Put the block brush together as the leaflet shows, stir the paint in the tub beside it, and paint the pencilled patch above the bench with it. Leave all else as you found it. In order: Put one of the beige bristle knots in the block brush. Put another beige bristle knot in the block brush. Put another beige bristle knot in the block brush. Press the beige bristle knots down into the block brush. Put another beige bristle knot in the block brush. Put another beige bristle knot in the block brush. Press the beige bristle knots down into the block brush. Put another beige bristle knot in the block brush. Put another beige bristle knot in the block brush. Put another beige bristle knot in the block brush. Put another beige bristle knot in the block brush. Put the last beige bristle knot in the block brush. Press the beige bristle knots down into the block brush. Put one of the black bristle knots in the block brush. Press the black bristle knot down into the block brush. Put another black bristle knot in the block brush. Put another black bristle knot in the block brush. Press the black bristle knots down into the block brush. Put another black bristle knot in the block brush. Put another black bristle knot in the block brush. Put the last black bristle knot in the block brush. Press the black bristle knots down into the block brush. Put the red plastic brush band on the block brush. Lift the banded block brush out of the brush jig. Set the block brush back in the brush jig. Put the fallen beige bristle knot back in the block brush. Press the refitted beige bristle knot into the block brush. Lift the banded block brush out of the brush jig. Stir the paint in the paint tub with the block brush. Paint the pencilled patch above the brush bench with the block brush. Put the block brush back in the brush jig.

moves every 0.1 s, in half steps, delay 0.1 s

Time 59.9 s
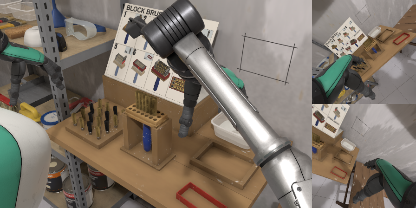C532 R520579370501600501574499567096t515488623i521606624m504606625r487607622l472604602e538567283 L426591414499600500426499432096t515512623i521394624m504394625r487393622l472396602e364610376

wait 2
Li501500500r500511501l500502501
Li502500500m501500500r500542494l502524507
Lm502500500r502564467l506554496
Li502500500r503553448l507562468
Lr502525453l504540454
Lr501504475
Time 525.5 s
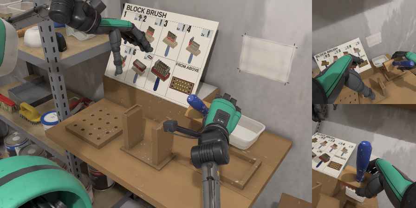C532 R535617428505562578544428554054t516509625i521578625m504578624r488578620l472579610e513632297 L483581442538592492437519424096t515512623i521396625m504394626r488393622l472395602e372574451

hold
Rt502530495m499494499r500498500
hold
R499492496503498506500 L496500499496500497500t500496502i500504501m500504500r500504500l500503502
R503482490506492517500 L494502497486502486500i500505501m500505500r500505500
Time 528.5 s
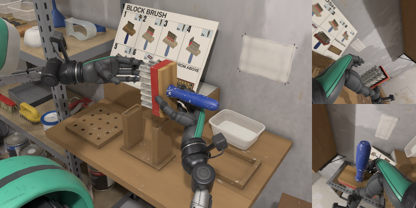C532 R506594416432454557564499577054t516509625i521578625m504578625r488578621l472579610e498645296 L481588434577500437437500423090t515506624i521401625m504401626r488400622l472402606e345604444

R500498500500500500500
hold
Rt502530495
hold
hold
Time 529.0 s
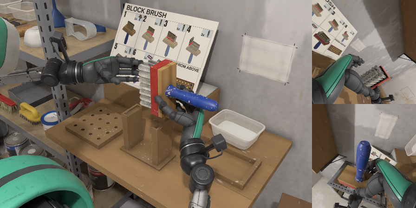C532 R506594417432454557564500577054t516509625i521578625m504579625r488579621l472579610e498645296 L481588434577500437437500423090t515506624i521401625m504401626r488400622l472402606e345604444

hold
R500498498
R498500498
R498500498
hold
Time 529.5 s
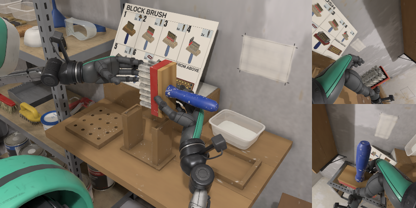C532 R506594416432454557564500577054t516509625i521578625m504579625r488579621l472579610e498645295 L481588434577500437437500423090t515506624i521401625m504401626r488400622l472402606e345604444

hold
L511498494
L523498489
L528498484
L532498482498502502500
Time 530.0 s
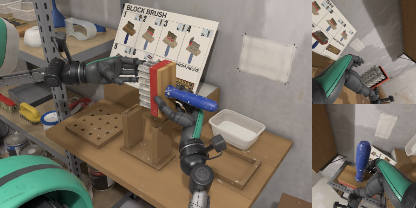C532 R506594416432454557564500577054t516509625i521578625m504579625r488579621l472579610e498645295 L485588432577500437437500423090t515506624i521401625m504401626r488400622l472402606e350608444

L534498479
L535498477t500497500i500503500m500502500r500503500l500502501
L535500475498500502500t500495500i500505500m500505500r500505500
L535498475498502502500r500505500
L533500475t500496501m500501500e540514501
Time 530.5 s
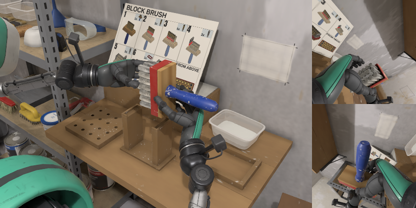C532 R506594416432454557564500577054t516509625i521578625m504579625r488579621l472579610e498645295 L493588427576501435435498424083t515502624i521405625m504404625r488403622l472404607e359613445

L529500476t500489501i500505501m500502500
L525498479t499500500i500501500m500501500
L522498481498502500500t500502499i500499500
L513498488
L503498496500500500500
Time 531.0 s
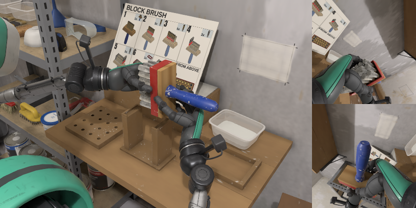C532 R506594416432454557564499577054t516509625i521578625m504579625r488579621l472579610e498645295 L500588421575501434434497425078t515499625i521406626m504406626r488405622l472404607e368617444

Lt500501500
hold
hold
hold
L498502498t500497500i500502500m500502500r500503500l500502501
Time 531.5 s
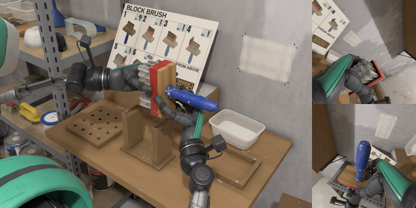C532 R506594416432454557564499577054t516509625i521578625m504579625r488579621l472579610e498645295 L500588421576501434434497425080t515501624i521405626m504406626r488405622l472404607e369617444

L496504499t500495500i500504500m500505500r500505500l500504502
Lt500495500i500504500r500505500
Lt500495500i500504500m500505500r500505500l500504502
Lt500493500i500506500m500507500r500507500l500506501
Lt500489500i500511500m500511500r500511500l500510501
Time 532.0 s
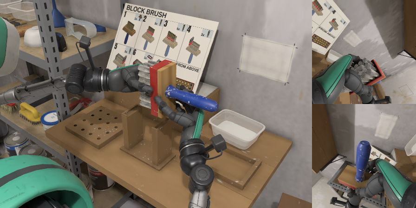C532 R506594416432454557564499577054t516509625i521578625m504579625r488579621l472579610e498645295 L500588421576501434435497424069t515495624i521410625m504411626r488411622l472409609e368618444

Lt500490500i500511500m500510500r500505500l500509500
Li500502500m500500499r500502500l500502499
Lt501480498i500504500m500501499
Lt502466493i500511498m500505498
Lt503464492i500515498m500508498r500502500
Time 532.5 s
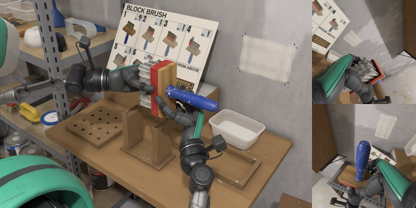C532 R506594416432454557564500577054t516510625i520579625m504579625r488579621l472579610e498645295 L500588421576501434435497424056t515488624i521418626m504417625r488416622l473417609e368618444

Lt503463491i500521497m500514498r500505500l500501500
Lt502464491r500509500l500505500
Lt502466492i499520497m501513498
Lt501468493i499516498m501511498r500505499
Lt501472494i500513498m501509498
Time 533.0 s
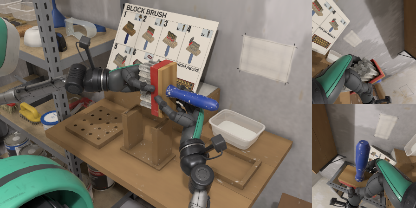C532 R506594416432454557564500576054t517510625i520579625m504579625r488579621l472579610e498645295 L500588421576501435435497424054t516488625i521419625m504419625r487418622l473422609e368618444

Lt501475496i500512499m500508499
Lt500477496i500511499r500503500
Lt500478497i500510499m500507499
Lt500479497
hold
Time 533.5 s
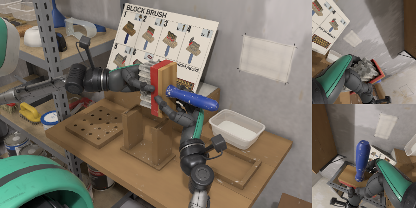C532 R506594416432454557564500577054t517510625i520579625m504579625r488579621l472579610e498645295 L500588421576501435435497424055t515489625i521419625m504419625r487418621l473422609e368618444

Rt500522497i500487498m500494499r500498500 Lt501475496i500512499m500508499
Rt500508500i500495500m500498500r500499500 Lt501473495
Rt500499500i500501500m500501500r500501500l500501500 Lr501504500
Rt500499500i500501500l500502500
Rt500498500i500502500m500502500r500502500l500503500 Lm501508498
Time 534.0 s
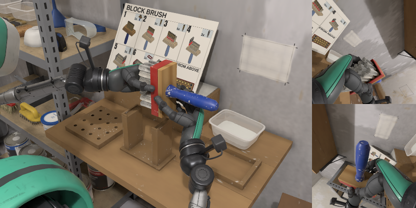C532 R506594416432454557564500577057t516508625i520581625m504580624r488580621l472580610e498645295 L500588421576501435435497424054t515488624i521419626m504418626r488418622l473422609e368618444

Rt500498500i500502500m500503500r500503500l500503500 Lr500504500
Rt500495500i500506500m500507501r500507500l500507500
Rt499491500i500512500m500514501r500512501l500512498
Rt499490500i500514500m500520501r500514501l500513496
Ri500509500m500521500
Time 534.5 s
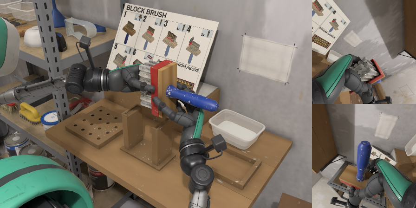C532 R506594416432454557564500577072t516501625i520590626m504587625r487590621l472591609e498645295 L500589421576501435435497424054t515488624i521418626m504418625r488417622l473422609e368618444

Rm500508500l500505498
Rm500498500
hold
Rt500501500m500496500
R502500498
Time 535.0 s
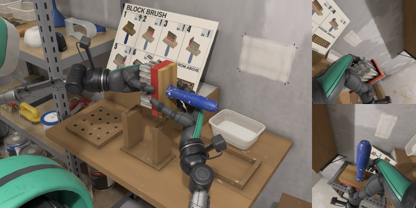C532 R506594416432454557564499577086t515496625i520597626m504598625r487597622l472598606e498645295 L500588421575501434434497425054t515488624i521418626m504418625r488418622l473422609e369618444

R505500493
R511500489
R516500486
R520502485
R513502488
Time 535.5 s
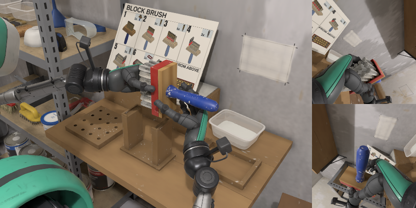C532 R509594414432454557564500577085t515497625i520597626m504597625r487597622l472598606e497645294 L500588421576501434434497425054t515488624i521418626m504418625r488418622l473422609e368618444

hold
hold
hold
R524504481t500493499i501507500m500506500r500507500l500505498
R547512460t500491498m500509500r500510500l500507496
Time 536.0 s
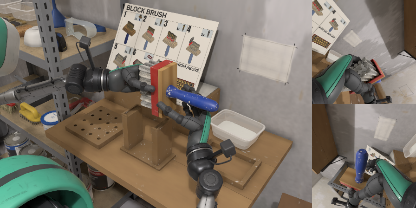C532 R510595413432454557564499577085t515497625i520597626m504597625r487597622l472598606e497645293 L500588421576501434435497424054t515488624i521418626m504418625r488418622l473422609e368618444

R561518444i500506499
R563520439i500503499e492494471 L498498498502500502500t503475495i499513498
R562522435 L486494504510500513500
R560524432e483502480 L475492509519500522500
R557524428i500501500e478508487 L471492512524500527500
